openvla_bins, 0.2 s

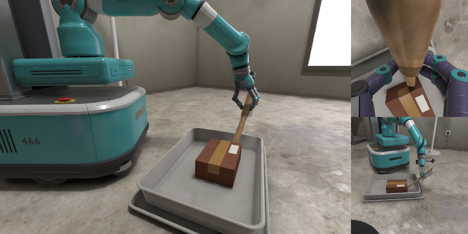R 278 -41 648, 28 91 31, 67 5 -74, 23, tips 0 -20 122, 10 18 122, -10 18 123. Camera 333, -2 -95 -30

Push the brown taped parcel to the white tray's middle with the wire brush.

129 128 127 127 129 128 21 128 128 128 128 128 128 128 128 128
